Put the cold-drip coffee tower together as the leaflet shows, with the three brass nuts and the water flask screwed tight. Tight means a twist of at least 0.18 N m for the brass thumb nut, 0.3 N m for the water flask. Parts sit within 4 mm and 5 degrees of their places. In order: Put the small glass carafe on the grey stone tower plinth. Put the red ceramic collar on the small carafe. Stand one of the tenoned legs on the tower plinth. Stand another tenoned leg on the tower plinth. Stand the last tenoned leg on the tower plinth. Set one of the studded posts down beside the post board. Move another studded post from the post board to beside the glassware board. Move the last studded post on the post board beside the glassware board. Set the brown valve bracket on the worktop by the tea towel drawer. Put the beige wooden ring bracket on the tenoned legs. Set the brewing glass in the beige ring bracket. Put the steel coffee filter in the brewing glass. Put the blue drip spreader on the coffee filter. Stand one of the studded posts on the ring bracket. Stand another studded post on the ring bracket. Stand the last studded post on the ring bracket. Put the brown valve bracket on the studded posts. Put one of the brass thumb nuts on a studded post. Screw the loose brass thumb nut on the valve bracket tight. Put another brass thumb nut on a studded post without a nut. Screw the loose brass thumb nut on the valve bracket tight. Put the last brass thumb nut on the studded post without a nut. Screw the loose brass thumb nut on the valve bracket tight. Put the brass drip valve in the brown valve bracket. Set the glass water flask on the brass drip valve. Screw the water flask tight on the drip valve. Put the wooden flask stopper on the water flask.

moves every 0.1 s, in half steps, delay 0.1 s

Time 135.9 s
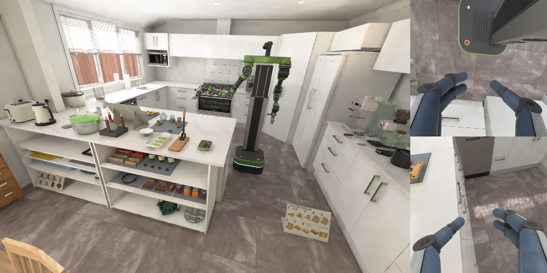C526 R469646858436569533544498590049t500466646i512533646m488532646e595623839 L751710812501600500526500597040t500529645i512472646m488472646e770609865

R474452505506552513500
R474452507506552511500
R472452506506552511500
R474452507507552509500
R476454508508550507500
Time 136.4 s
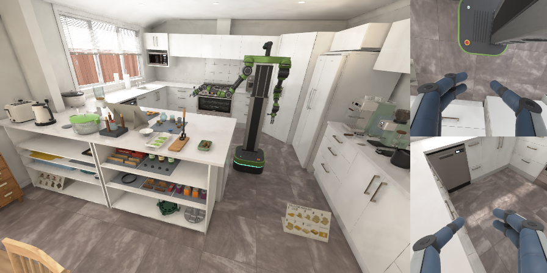C526 R463637860447563556573499569049t500466646i512533646m488532646e590620834 L751710812501600500526500597040t500529645i512472646m488472646e770609865

R483466504507536505500
hold
hold
hold
R504496501
